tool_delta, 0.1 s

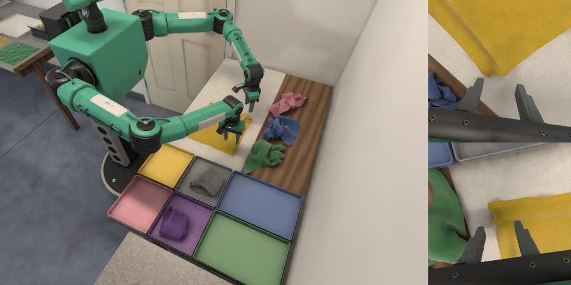R 83 921 737, 5 100 -2, -91 5 42, 46. L 182 921 959, 0 100 0, -25 0 97, 51. Base. Camera 1013, 0 79 61, 100 0 0

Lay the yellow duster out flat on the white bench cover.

R498503494497500500500 L502500494500500487493 B500500500
